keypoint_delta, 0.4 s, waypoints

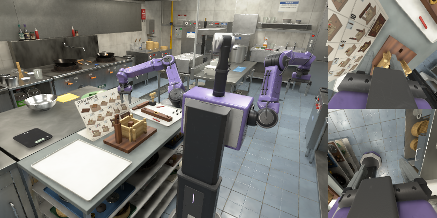R 853 427 1227, 0 100 0, 86 0 -52, 94. L -272 592 1418, 4 100 6, 99 -3 -17, 50. Base. Camera 805, 1 42 91, 100 -2 0

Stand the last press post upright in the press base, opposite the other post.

R500500500 L505499506494502505495498510 B500500500
